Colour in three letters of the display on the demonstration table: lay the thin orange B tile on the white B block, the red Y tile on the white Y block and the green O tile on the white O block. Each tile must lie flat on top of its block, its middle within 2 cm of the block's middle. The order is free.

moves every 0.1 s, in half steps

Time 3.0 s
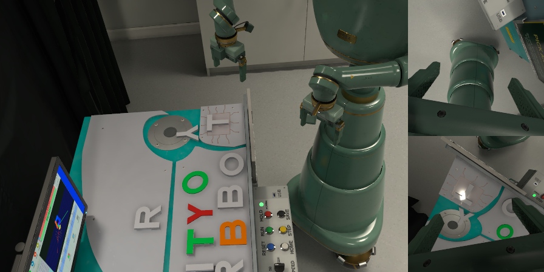C548 R490747538500600500570500428110e495673607 L555766479500600500430500572110e627710488

hold
R494492490500492500500 L510500492
R486478474500480500500 L523500479
R477468458500470500500 L538500462
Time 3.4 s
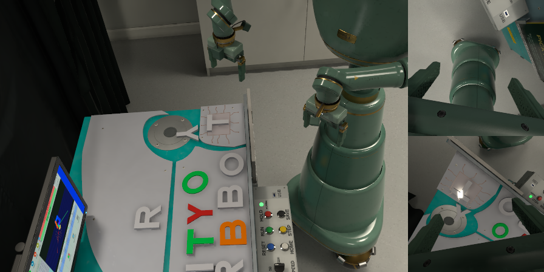C548 R487745534500600500576500435110e494673605 L558766477500600500430500572110e629711487

R473464450500464500500 L549500448
R471462450500462500500 L554500443
R468460452500462500500 L556500443
R468460452500464500500 L550502452e546496470
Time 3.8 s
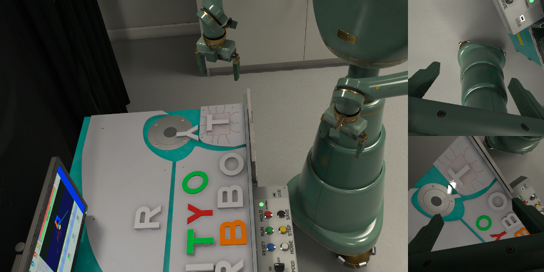C548 R481736524500600500591500459110e490673596 L570766465500600500430500572110e639711482

R471462450500464502500 L540500460
R471462450500462502500 L525498471
R471462450500462500500 L511500488
R467460447500462500500
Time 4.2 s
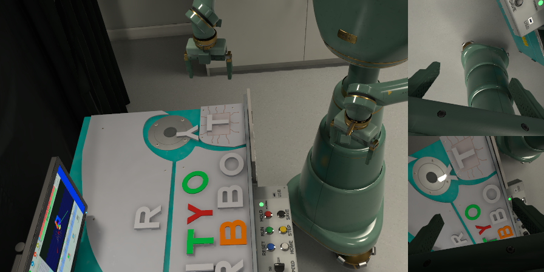C548 R474728513500600500599500486110e487673586 L574766460500600500430500572110e644710479

R467462449500464500500
R471460450500464502500
R473460450500462502500
R474460451500462500500
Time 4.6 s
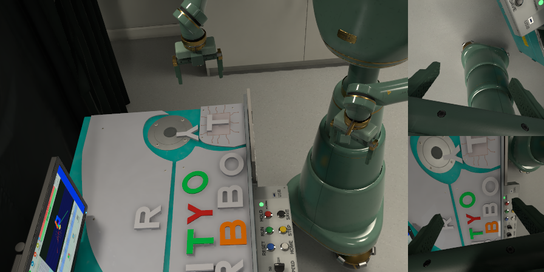C548 R468720502500600500599500514110e485670574 L574766460500600500430500572110e644710479

R473460449500462500500
R471460448500464502500 L500498500
R467462449500464502500
R469464450500464502500
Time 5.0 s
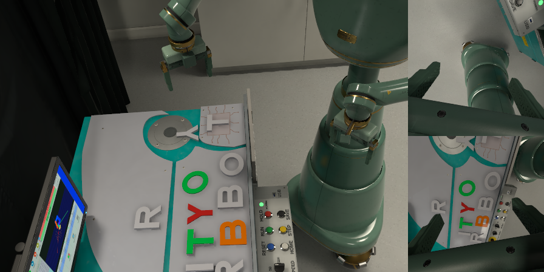C548 R462713492500600500593500537110e484666561 L574766460500600500430500572110e644710479

R471464448500462502500
R471462448500462502500
R469462450500462500500
R470462452500464502500
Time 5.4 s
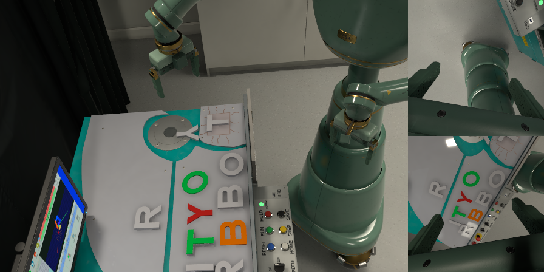C548 R455704480501600501576499565110e486659546 L574766460500600500430500572110e644710479

R472462452498466501500
R479472466498476501500
R491486486500490502500
R499498498500498502500
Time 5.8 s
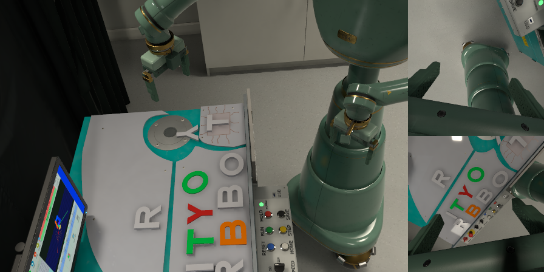C548 R452700474500600500566500575110e489652536 L574766460500600500430500572110e644710479

R500500502
hold
L500502500
R500504500e502512499 L502506499e500508500
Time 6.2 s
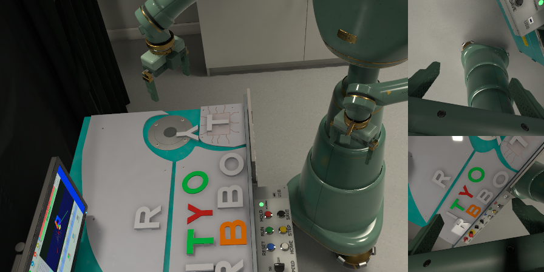C548 R451700474500600500566500575110e488653536 L574766460500600500430500572110e644710479

R500512500e503520497 L502512499e502514500
R500520500e500524498 L502518500e500522500
R500524500e500528500 L500526500e500528500
R500532502e500538500 L500532500e500534500
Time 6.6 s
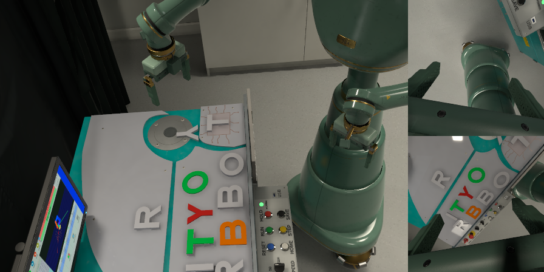C548 R451705474500600500566500575110e489657536 L574771460500600500430500572110e644714479

R502538500e500544500 L500538500e500538500
R502544500e500546500 L500544500e500540498
R500550500e500548500 L500550500e501542496
R500550500e500548500 L500550500e500542498
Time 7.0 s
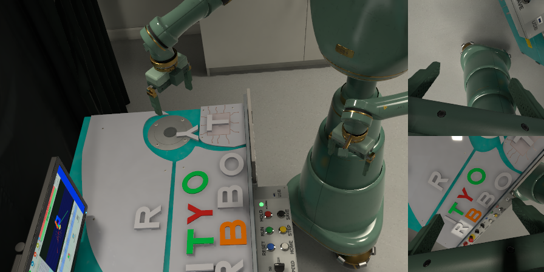C548 R451713474500600500566500575110e489667536 L574780460500600500430500572110e644723478

R500548500e498548500 L502546500e500542500
R500542500e498546501 L502542500e500542500
R502538500e498544501 L502540500e500542500
R502538500e498544501 L500540500e500542500
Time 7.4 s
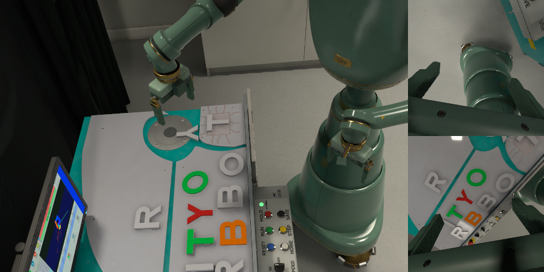C548 R451724474500600500566500575110e488677536 L575790460500600500430500572110e644732478

R500542500e496546501 L500540502e500542498
R500544502e496546501 L500542502e500542498
R500540502e496546501 L500540500e500542500
R500536500e496544501 L502538500e500542500
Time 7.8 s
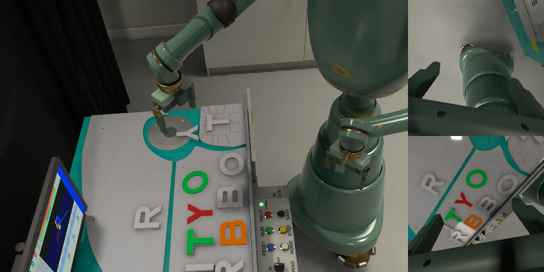C548 R451733474500600500566500575110e488687536 L574799460500600500430500572110e644741478

R500542500e496546499 L502542500e500542500
R500542500e496546501 L502542500e500542500
R502540500e494544501 L500540500e498542500
R502540500e494544501 L500538500e499542498
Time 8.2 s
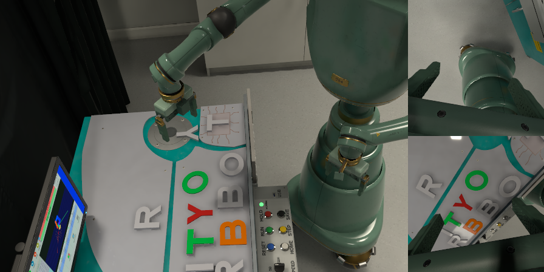C548 R451742474500600500566500575110e487697537 L575808460500600500430500572110e644749478

R500540500e494544501 L500540500e499542498
R500544500e494546501 L502544500e500542498
R500544502e493548503 L502544500e500542498
R500540502e493546503 L500540502e498542500
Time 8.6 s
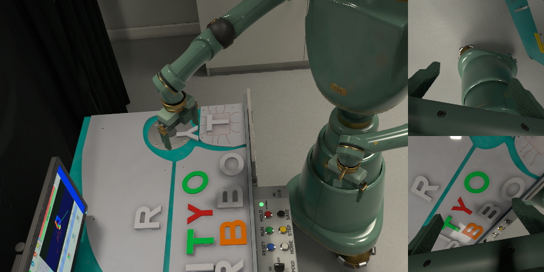C548 R451751474500600500566500575110e485707537 L575817460500600500430500572110e645758477

R502538500e491544502 L500538502e498542500
R502540500e492546500 L500540502e498542500
R500540500e492544500 L502540500e500542498
R500540500e491544502 L502540500e500542498
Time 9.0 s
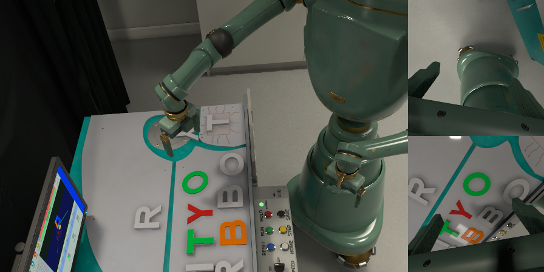C548 R451760474500600500566500575110e483717538 L575826460500600500430500572110e645767477

R502542500e491546502 L502542500e499542498
R500542500e491546502 L500542500e499542498
R500544500e489546502 L500542500e499542498
R500540500e489544504 L500540500e499542498
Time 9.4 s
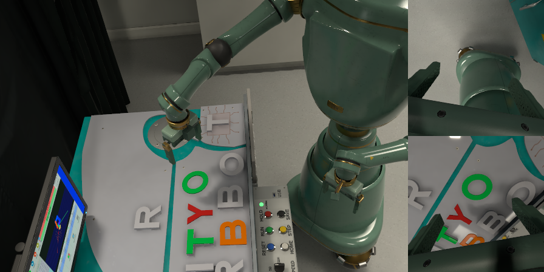C548 R451769474500600500566500575110e481727539 L575835460500600500430500572110e645776477

R502538500e489542504 L502540500e499540498
R501538502e489542504 L502538500e499540498
R500540502e487542503 L500540500e499540498
R500540500e487542501 L500540500e499542498
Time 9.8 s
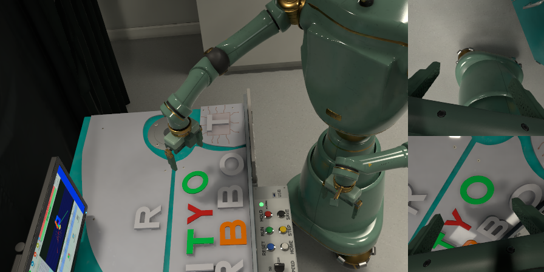C548 R451778474500600500566500575110e479736540 L575843460500600500430500572110e645784477

R500542500e487542503 L500542500e499542498
R502540500e485542503 L502540500e499542498
R502542500e485542503 L502542500e499542498
R500538502e485540505 L500540500e499542498
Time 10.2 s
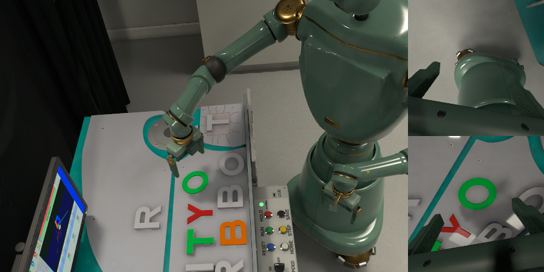C548 R451787474500600500566500575110e476745541 L575852460500600500430500572110e645793476

R500540502e485540505 L500540500e499542498
R502542500e483540504 L500540500500500500500e499542496
R502540500e483538504 L500540500e499542496
R500534500e481534504 L500536500e499542498
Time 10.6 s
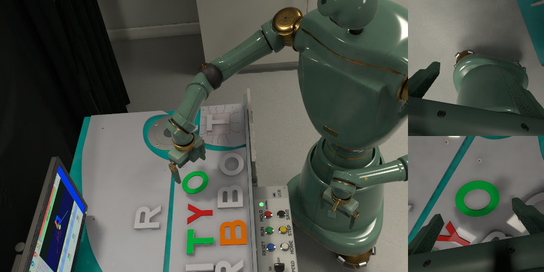C548 R451795474500600500566500575110e472754542 L575861460500600500430500572110e645802475

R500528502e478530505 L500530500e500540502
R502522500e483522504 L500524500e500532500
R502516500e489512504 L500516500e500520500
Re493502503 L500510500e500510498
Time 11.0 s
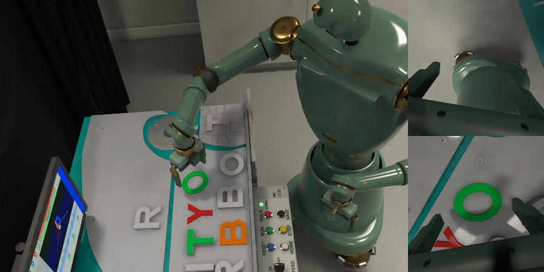C548 R451799474500600500566500575110e468758543 L575865460500600500430500572110e645809476

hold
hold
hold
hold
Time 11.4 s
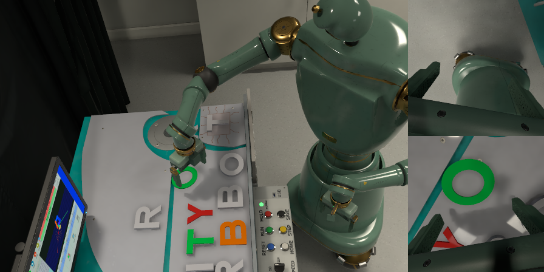C548 R451799474500600500566500575110e468758544 L574866460500600500430500572110e645809475

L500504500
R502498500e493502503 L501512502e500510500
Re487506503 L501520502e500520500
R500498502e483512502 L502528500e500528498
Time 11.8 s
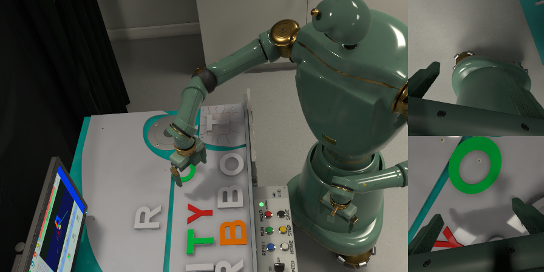C548 R452799474500600500566500575110e467759544 L575868460500600500430500572110e645811475

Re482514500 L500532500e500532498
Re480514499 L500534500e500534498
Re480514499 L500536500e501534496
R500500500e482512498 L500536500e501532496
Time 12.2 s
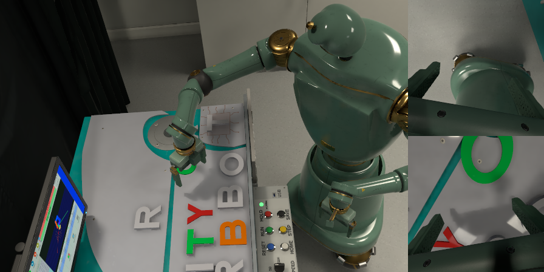C548 R451799475500600500566500575110e463762544 L575876460500600500430500572110e645818475

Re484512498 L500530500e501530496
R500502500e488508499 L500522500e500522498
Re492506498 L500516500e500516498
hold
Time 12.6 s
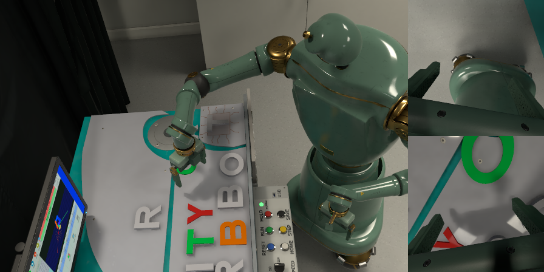C548 R451799474500600500566500575110e460764544 L574881460500600500430500572110e645823474

hold
hold
hold
R498500508500484500500
R492500515500468500500
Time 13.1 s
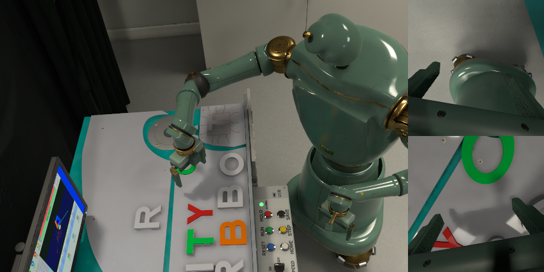C548 R451799475500600500563500577110e460764544 L574881460500600500430500572110e645823474

R489500520500462500500
R489500520500462500500
R492500519500464500500
R491500521500462500500
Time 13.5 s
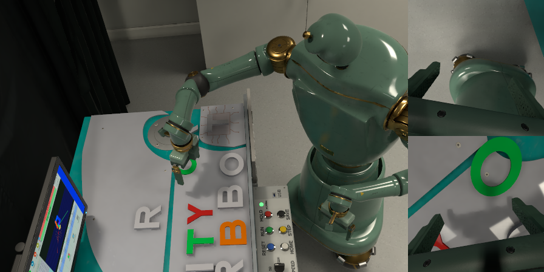C548 R449799478500600500542500591110e460766547 L574881460500600500430500572110e645823474

R489500520500462500500
R489500520500462500500e498500518
R491502521502464500500
R491500521500464500500
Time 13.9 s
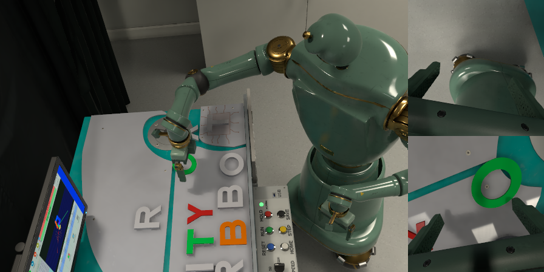C548 R446800483500600500512500599110e459767551 L574881460500600500430500572110e645823474

R489500520500462500500
R490500518500462500500e498498516
R490502518500464500500
R490500518500464500500
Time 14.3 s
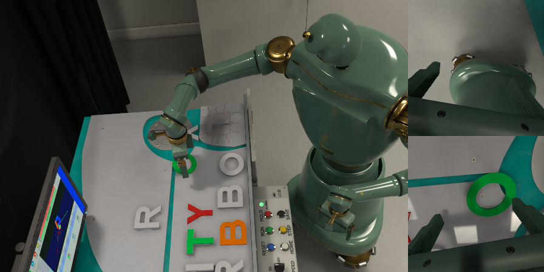C548 R445800487500600500487500599110e459767554 L574881460500600500430500572110e645823474

R492498519500462500500e500502516
R492498519500462500500e498494518
R490498518500464500500
R490498516500466500500
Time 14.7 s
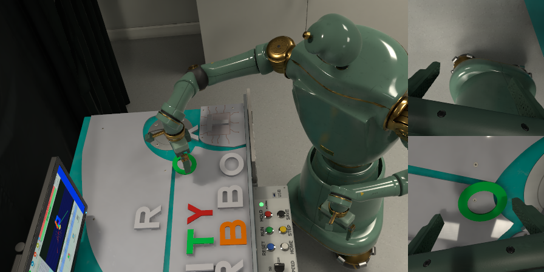C548 R442800491500600500457500591110e459767558 L574881460500600500430500572110e645823474

R493498511500478500500
hold
hold
hold
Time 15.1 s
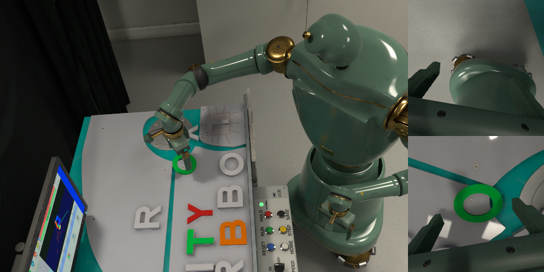C548 R441800492500600500449500586110e459768558 L574881460500600500430500572110e645823474

R507512506
R512526509500502502500
R510536509500504502500
R505536505
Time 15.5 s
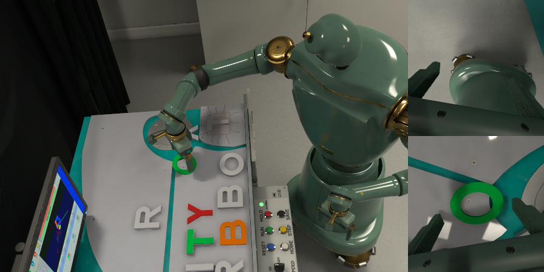C548 R443804494500600500450500587110e460771561 L574881460500600500430500572110e645823474

R501532502
R502526500
R502522500
R500516500
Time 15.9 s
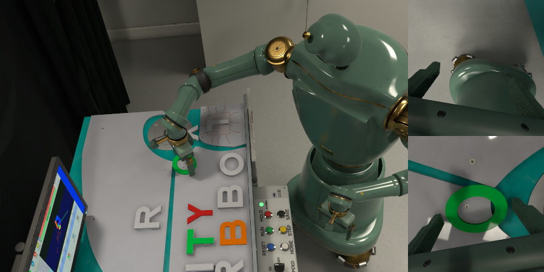C548 R443811494500600500450500587110e462775561 L574881460500600500430500572110e645823474

hold
hold
R500500500
R500498500502502500500
hold
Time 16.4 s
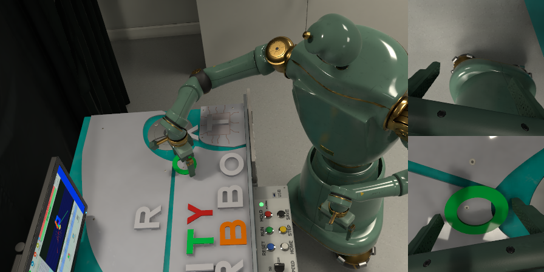C548 R443811494500600500450500587110e462775561 L574881460500600500430500572110e645823474

hold
hold
R500500500500500500460
R500500500500500500460
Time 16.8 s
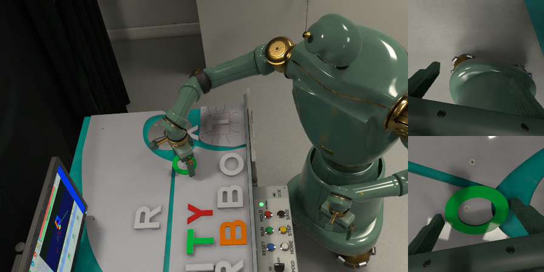C548 R443811494500600500451500587108e462775561 L574881460500600500430500572110e645823474

R500500502500500500460
R500498502500500500490
R502490500500500500490
R504474501500500500490
R515456499500506500500
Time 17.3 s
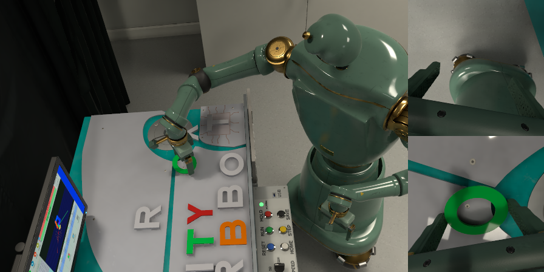C548 R443810494500600500451500587097e461774561 L574881460500600500430500572110e645823474

R530444495500516500500
R553446492500524500500
R580462490500530500500
R597482490500534498500
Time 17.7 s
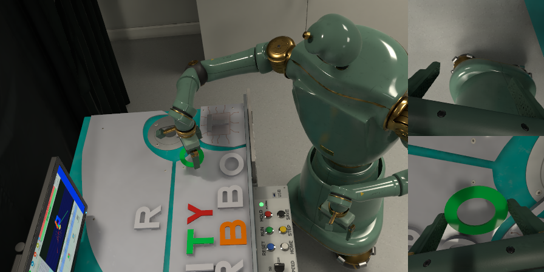C548 R454799492499600500465500594097e459765561 L574881460500600500430500572110e645823474

R606496488500536498500
R606504488500536498500
R602508487500532498500e499496471
R587508489500528498500
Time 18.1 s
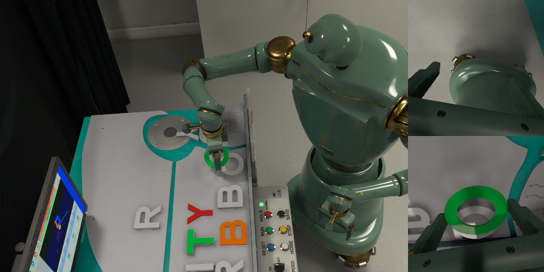C548 R475799490499600500490500599097e458761558 L574881460500600500430500572110e645823474

R570508492500522498500
R545506494499514498500
R519502496
hold
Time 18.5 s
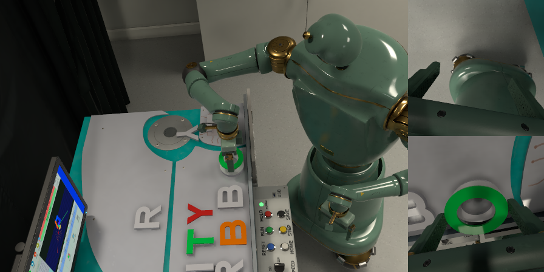C548 R485800488500600500501500600097e458761554 L574881460500600500430500572110e645823474

hold
R500514502
R500528502
R500532502
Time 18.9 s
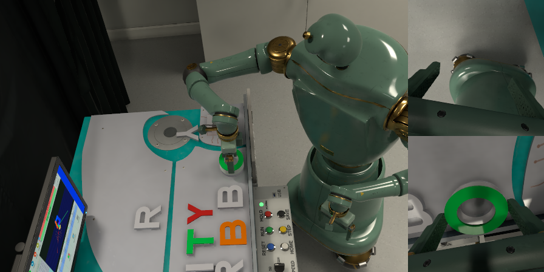C548 R485803488500600500501500600097e458763554 L574881460500600500430500572110e645823474

R500526500
R502520500
R500514500
hold
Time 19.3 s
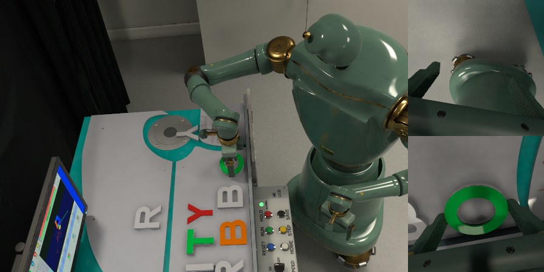C548 R485808488500600500501500600097e459767555 L574881460500600500430500572110e645823474

R500500500
hold
hold
R502500500500502500514
R502500500500502500511
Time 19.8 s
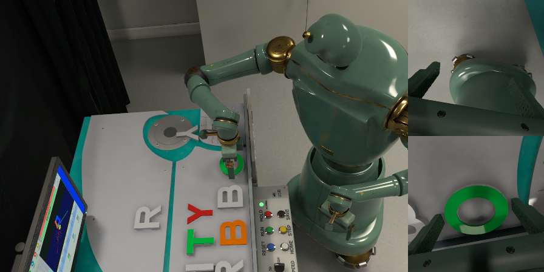C548 R485808488500600500501500600108e459767555 L574881460500600500430500572110e645823474

R500500500
hold
R500490500
R500474498
R500460484500500500488
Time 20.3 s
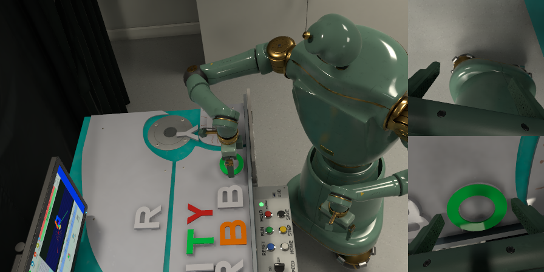C548 R485805488500600500502500600096e459765554 L574881460500600500430500572110e645823474

R497454460
R497460434
R496472413
R496484403e521498408
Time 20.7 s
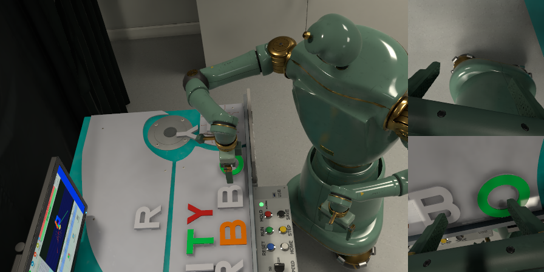C548 R483798473501600501502499600096e459759541 L574881460500600500430500572110e645823474

R497492399
R497498397
R496500394
R495500398
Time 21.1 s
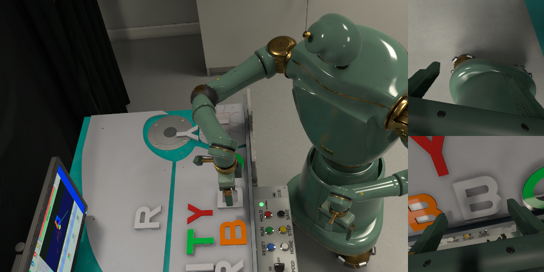C548 R483797453501600501502499600096e467759522 L574881460500600500430500572110e645823474

R493502400
R494504404
R495506408
R496506419
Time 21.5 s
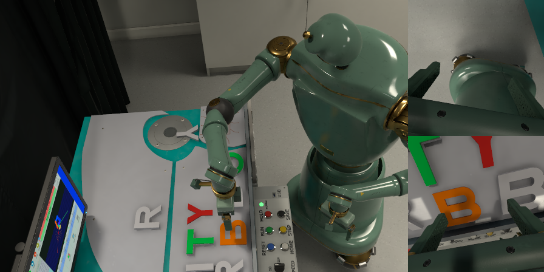C548 R481798433501600501502499600096e480758503 L574881460500600500430500572110e645823474

R499508436
R500506457
R501504480
hold
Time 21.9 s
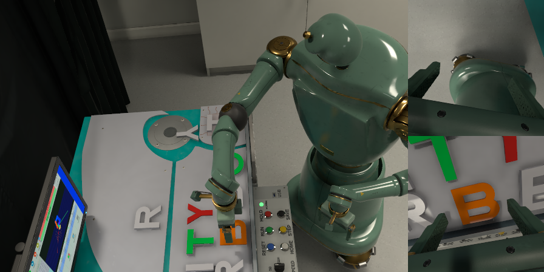C548 R481799423501600501502499600096e490755494 L574881460500600500430500572110e645823474

hold
hold
R500514500
R500528498
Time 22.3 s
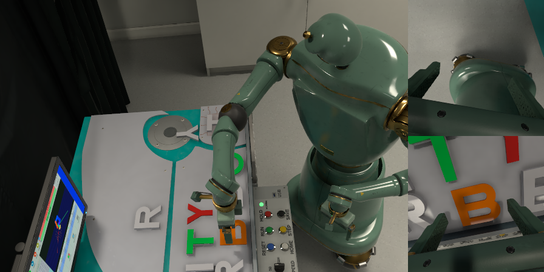C548 R481801423500600500502500600096e490756494 L574881460500600500430500572110e645823474

R500536498
R500532500
R500530500
R500526502
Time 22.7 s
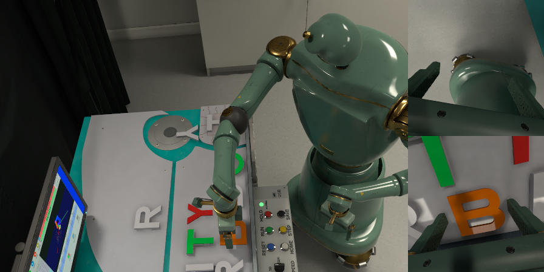C548 R481808423500600500502500600096e491760494 L574881460500600500430500572110e645823474

R502518500
R501512502
R502506500
hold
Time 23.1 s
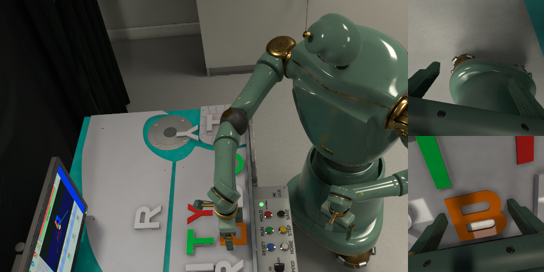C548 R481811423500600500502500600096e490762494 L574881460500600500430500572110e645823474

hold
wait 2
R501498502
R501496502
hold
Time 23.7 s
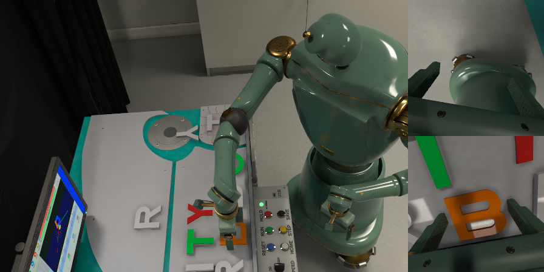C548 R481811423500600500502500600096e490762495 L574881460500600500430500572110e645823474

hold
hold
R500500500500500502460
R500500500500500502460
R502498500500500500460
